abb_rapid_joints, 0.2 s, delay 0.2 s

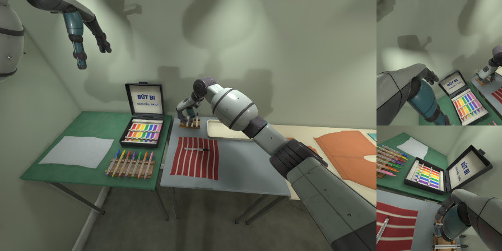R joints 79 17 -55 78 63 -76 -23, 792 55 76, -4 -15 -99, 36 92 -15, 15, tips 21 40 153, 30 75 155, 6 75 154. L joints 85 52 -20 116 61 -112 35, 656 344 482, 0 0 -100, -100 0 0, 119, tips 21 14 152, 30 -130 154, 6 -130 154. Torso joints 479. Base. Camera 197 6 643, 70 5 -71, 7 -100 0
T_ROB_R: MoveAbsJ [79.1,16.9,-55.3,77.6,62.5,-76.0,-22.8], vmax, fine, tool0;
T_ROB_R: g_MoveTo 14.6;
T_ROB_R: Set_thumb [21.2,40.4,153.0];
T_ROB_R: Set_index [30.1,75.3,154.8];
T_ROB_R: Set_middle [6.0,75.3,154.3];
T_ROB_L: MoveAbsJ [84.9,51.6,-20.2,115.8,61.4,-112.3,35.2], vmax, fine, tool0;
T_ROB_L: g_MoveTo 119.0;
T_ROB_L: Set_thumb [21.4,13.5,151.9];
T_ROB_L: Set_index [29.9,-129.6,153.6];
T_ROB_L: Set_middle [5.8,-130.1,154.5];
Set_torso [478.8];
Set_base [0.0,0.0,0.0];

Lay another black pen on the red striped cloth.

T_ROB_R: MoveAbsJ [83.7,11.5,-55.8,63.3,70.5,-78.8,-45.0], vmax, fine, tool0;
T_ROB_R: Set_thumb [21.3,40.0,153.0];
T_ROB_R: Set_middle [6.2,75.3,154.3];
T_ROB_L: MoveAbsJ [84.9,51.6,-20.2,115.8,61.5,-112.3,35.2], vmax, fine, tool0;
Set_base [0.0,0.1,0.0];
